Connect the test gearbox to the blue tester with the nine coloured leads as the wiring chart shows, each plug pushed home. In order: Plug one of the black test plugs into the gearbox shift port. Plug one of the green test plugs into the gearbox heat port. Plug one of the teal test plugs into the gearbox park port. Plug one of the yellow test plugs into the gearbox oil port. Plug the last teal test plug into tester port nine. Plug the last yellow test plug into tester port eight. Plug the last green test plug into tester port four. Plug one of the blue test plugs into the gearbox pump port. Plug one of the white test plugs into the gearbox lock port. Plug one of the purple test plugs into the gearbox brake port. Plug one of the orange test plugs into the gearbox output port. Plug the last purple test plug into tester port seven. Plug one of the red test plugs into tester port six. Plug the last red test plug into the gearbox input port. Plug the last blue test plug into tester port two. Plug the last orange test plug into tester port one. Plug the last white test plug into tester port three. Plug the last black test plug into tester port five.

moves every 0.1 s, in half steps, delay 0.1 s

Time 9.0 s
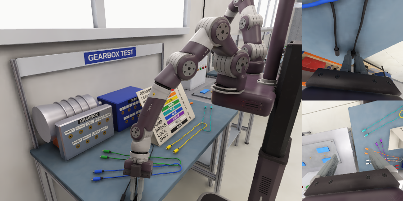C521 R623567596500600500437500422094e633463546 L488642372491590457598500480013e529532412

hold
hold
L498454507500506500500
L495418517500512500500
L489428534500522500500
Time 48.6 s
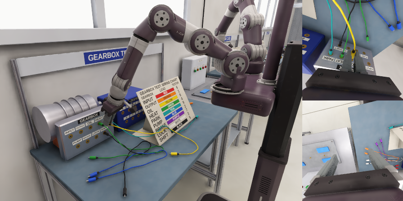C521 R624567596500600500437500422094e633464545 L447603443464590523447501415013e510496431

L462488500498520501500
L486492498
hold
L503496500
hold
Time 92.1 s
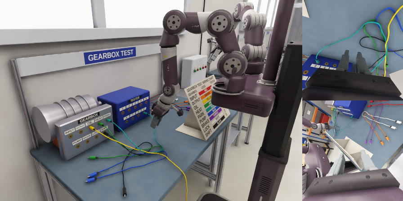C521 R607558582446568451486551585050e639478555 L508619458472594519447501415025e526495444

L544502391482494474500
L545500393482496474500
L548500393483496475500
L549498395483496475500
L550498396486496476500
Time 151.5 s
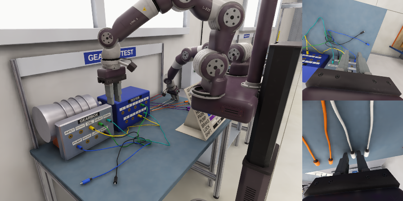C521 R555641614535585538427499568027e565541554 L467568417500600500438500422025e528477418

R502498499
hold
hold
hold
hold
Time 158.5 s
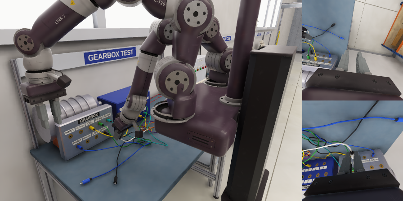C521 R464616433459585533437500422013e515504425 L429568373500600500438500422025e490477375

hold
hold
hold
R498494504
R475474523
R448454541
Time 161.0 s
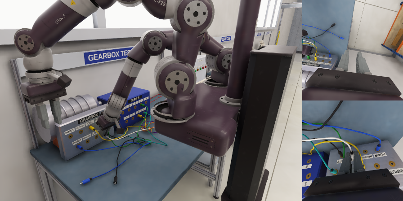C521 R443622448459585533437500422013e505514436 L429568373500600500438500422025e490477375

hold
R491532512
R480558523500502500500
R479550525
R481522518
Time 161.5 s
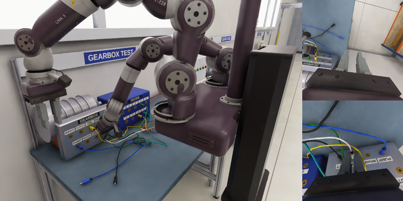C521 R441629452460586533437501423013e502521438 L429568373500600500438500422025e490477375

R486504511
R491498507
R493496508
R493498508
R496498508
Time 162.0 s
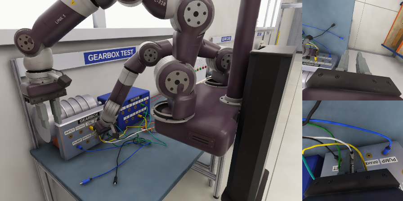C521 R437631454460586533437500422013e501525440 L429568373500600500438500422025e490477375

hold
hold
R493498508501502502500
R490498510500504500500
R489498511
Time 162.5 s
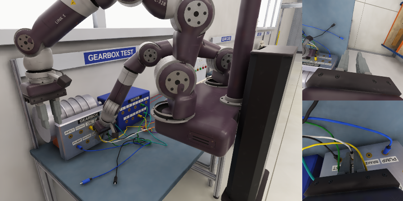C521 R437631454461586533436500423013e500526440 L429568373500600500438500422025e490477375

R488498514
R487498516
R486498514502502503500
hold
hold
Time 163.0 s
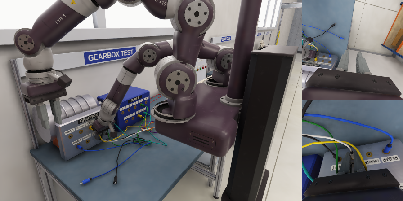C521 R436631455462586533436500423013e500526441 L429568373500600500438500422025e490477375

R500498503
R506498501
R507498499
R507498499500500500510
R507498499500502500508
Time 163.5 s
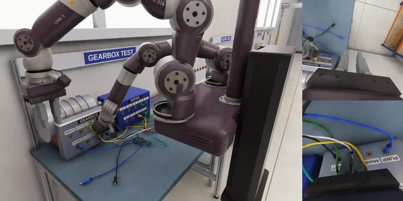C521 R436631455460586533436500423017e500526440 L428568373500600500438500422025e490477375

hold
hold
R503498500
hold
hold
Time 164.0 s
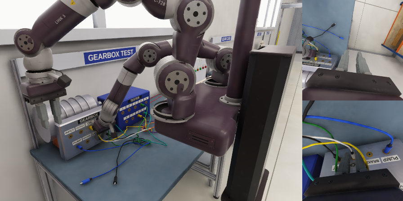C521 R436631455461586534435500424021e500526440 L429568373500600500438500422025e490477375

hold
R520458484
R536416471
R539390472
R539392485500502500500
R551416516499512498500
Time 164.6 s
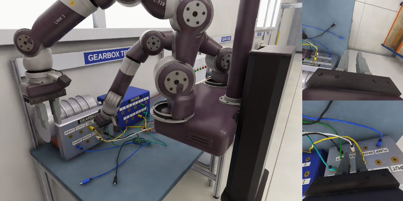C521 R441617451460585533435500424021e505511438 L429568373500600500438500422025e490477375

R567444549496524495500
R581472574496532495500
R587486584496536495500
R588492586496538495500
R590492585496538495503
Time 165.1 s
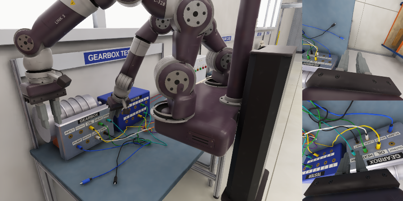C521 R460604465470587539419499441021e514493446 L429568373500600500438500422025e490477375

R590494585496538495500
R591494586496538495500
R590494585495538497500
R590494585495536497500
R590496585495536497500
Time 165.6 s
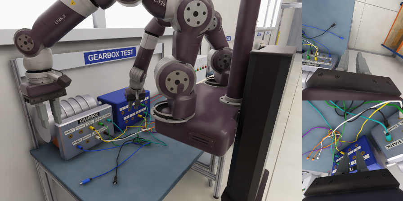C521 R480603484485590542406499467024e520489456 L429568373500600500438500422025e490477375

R591498583495538497500
R590500582496538498500
R589502583494538499503
R589504583494538499500
R589506583494538499500
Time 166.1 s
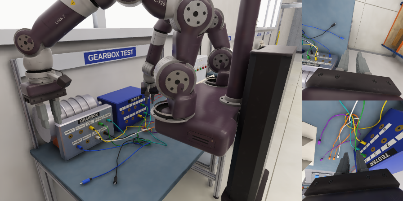C521 R505603508501592538400499503027e530486475 L429568373500600500438500422025e490477375

R589510580497536500500
R586512580496536501500
R586512580496536501500
R587514581496536501500
R586516580497536502500
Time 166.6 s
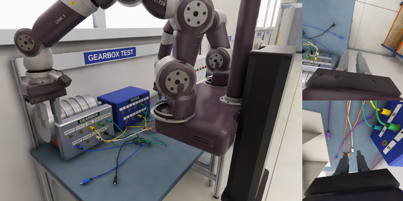C521 R524606526510594532405500531027e538488488 L429568373500600500438500422025e490477375

R584516581497536502500
R583516580498536501500
R580514575498534501500
R550508547500522500500
R522502518
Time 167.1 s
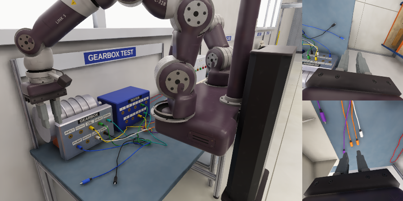C521 R545611546517596524420500559027e549493506 L429568373500600500438500422025e490477375

hold
R502496499
R500496500500500500500
hold
hold
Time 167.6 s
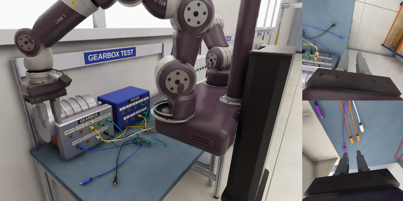C521 R548611549518595523422500562027e550494507 L429568373500600500438500422025e490477375

hold
hold
hold
R500498497
hold
R500498497
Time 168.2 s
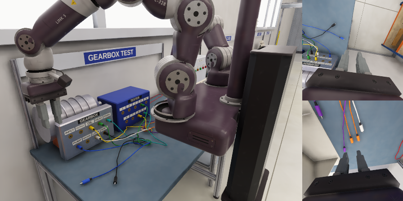C521 R548611549518596523422500562027e550494507 L429568373500600500438500422025e490477375

hold
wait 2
R533512512506508495500
R564524526514516489500
R579528532516520485500
R579526532516520485500
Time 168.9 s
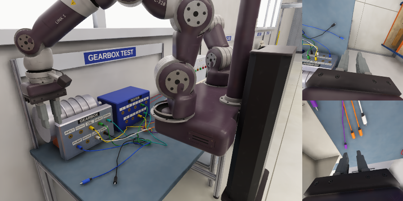C521 R558615553527592528428500569027e553499509 L429568373500600500438500422025e490477375

R579528532518520484500
R572526530516518485500
R548514518511512489500
hold
hold
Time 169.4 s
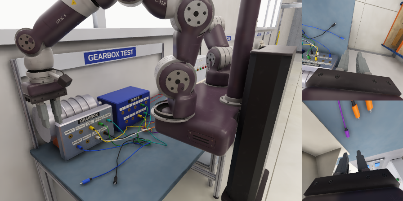C521 R572620559540586532437500578027e557508511 L429568373500600500438500422025e490477375

hold
B500501500
B500510500
B500523500
R498496494 B500532500
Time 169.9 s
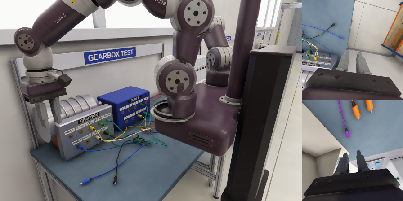C521 R570621557540586532437500578027e555508507 L427567371500600499438499422025e487477371

B500530500
B500518500
hold
hold
hold
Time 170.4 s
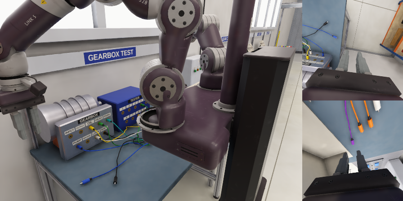C521 R563619548540585533437500578027e550509501 L420568362501600501438501422025e482477365

hold
hold
hold
hold
hold
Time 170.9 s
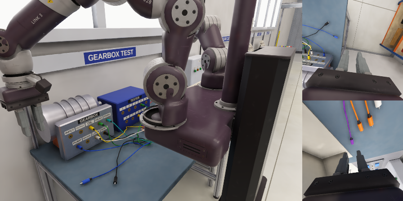C521 R564620549540585533437500578027e550509501 L421568363500600500438501422025e482477365

hold
R506542501
R504576499
R503562498
R500522500
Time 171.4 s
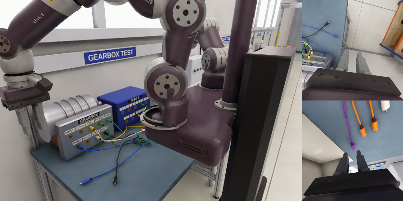C521 R565631550540586532437500578027e549518503 L421568364500600500438500422025e482477365

hold
hold
hold
hold
hold
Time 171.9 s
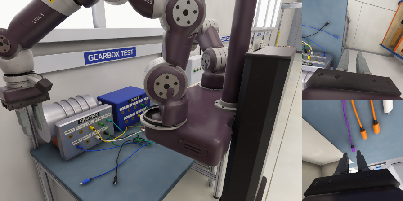C521 R565631550540586533437500578027e549519503 L421568364500600500438500422025e482477365

hold
R517516512498502501500
R530534525
R525542519
R511536507
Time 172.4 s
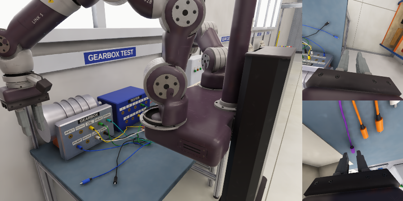C521 R568636553540586531438500578027e552523506 L421568364500600500438500422025e482477365

R503526500
R500516497
hold
hold
hold
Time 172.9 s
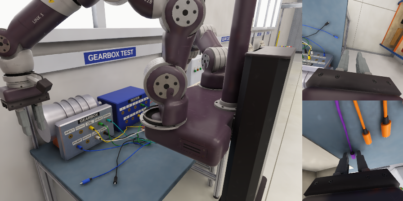C521 R568641554540586532438500578027e552529507 L421568364500600500438500422025e482477365

R502500499500500500473
hold
hold
hold
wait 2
R493454495501498502500
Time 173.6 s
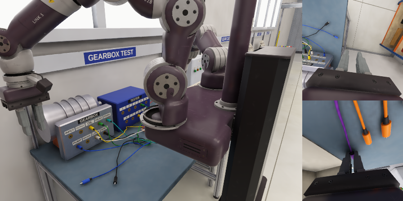C521 R569641554540586531438500578013e552529507 L421568364500600500438500422025e482477365

R483416485501494502500
R460412465500486500500
R437434446499478498500
R424448436499472498500e457442452 Le500502500
R421456432499470498500
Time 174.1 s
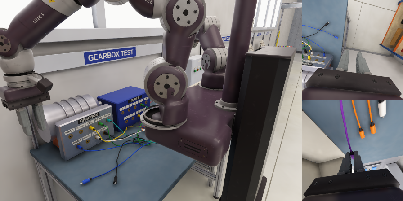C521 R560626548536586536430499572013e549513499 L421567364500600500438500422025e482477365

R423458428497470500500
R425458427498470501500
R426458426498468501500
R426460423498468501500
R425462422497466500500
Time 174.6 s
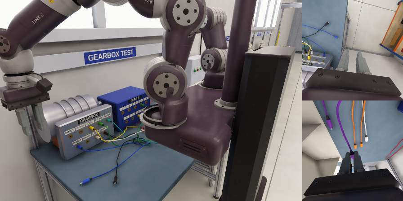C521 R540615530525586545413499550013e539500483 L421568364500600500438500422025e482477365

R425466422497466500500e473462440 Le500502500
R424470423498466501500
R421474422498466501500
R418482422498466501500
R416486423498466501500
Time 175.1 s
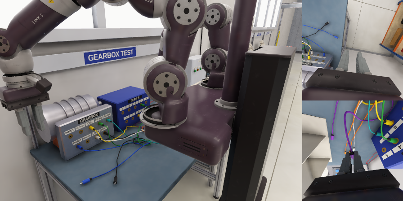C521 R518605508510586551402500519013e531491464 L421568363500600500438500422025e482478365

R415490425498466501500
R412492427498466501500
R409496427498466501500
R410498425497466500500
R410498425498466501500
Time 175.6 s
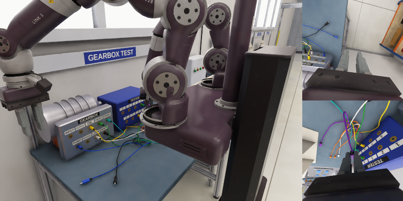C521 R495604489494586551401500489013e523490451 L421568363500600500438500422025e482478365

R410498425498464501500
R412498424498464501500
R412498424498466501500
R412498424498466501500
R414498423498466501500
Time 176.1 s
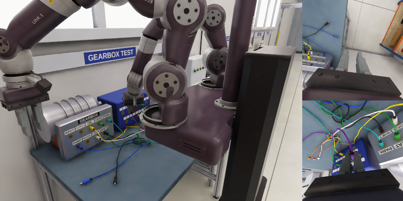C521 R474604472481586547407500463013e517492443 L421568363500600500438500422025e482478365

R412496421498464501500
R412496421500464503500
R414496420500464503500
R415498422498466501500
R420508425498466501500
